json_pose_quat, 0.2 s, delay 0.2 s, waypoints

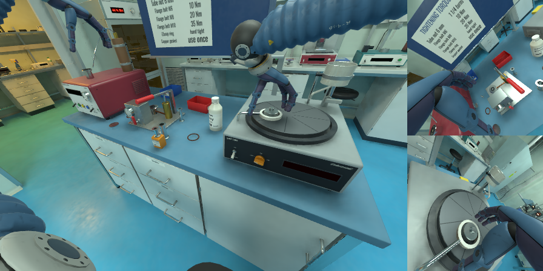R 657 98 192, 0 0 -100, 64 -77 0, 116, tips 12 -18 141, 23 117 141, 6 117 143, -11 112 137. L 518 749 414, 0 0 -100, -100 -1 0, 116, tips 15 27 139, 23 -111 142, 6 -111 142, -11 -111 137. Camera 142 50 436, 69 42 -58, 47 -88 -7
{"right": {"position": [0.657, 0.098, 0.192], "rotation": [0.001, -0.940, -0.341, 0.001], "gripper": 0.116, "thumb": [0.012, -0.018, 0.141], "index": [0.023, 0.117, 0.141], "middle": [0.006, 0.117, 0.143], "ring": [-0.011, 0.112, 0.137]}, "left": {"position": [0.518, 0.749, 0.414], "rotation": [0.001, 0.709, -0.705, 0.000], "gripper": 0.116, "thumb": [0.015, 0.027, 0.139], "index": [0.023, -0.111, 0.142], "middle": [0.006, -0.111, 0.142], "ring": [-0.011, -0.111, 0.137]}}

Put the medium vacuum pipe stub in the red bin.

{"right": {"position": [0.653, 0.097, 0.229], "thumb": [0.012, -0.019, 0.141], "ring": [-0.011, 0.111, 0.137]}, "left": {"position": [0.526, 0.699, 0.366], "rotation": [-0.031, 0.781, -0.624, 0.004], "gripper": 0.095, "thumb": [0.015, 0.013, 0.142], "index": [0.023, -0.095, 0.142], "middle": [0.006, -0.095, 0.142], "ring": [-0.011, -0.095, 0.137]}}
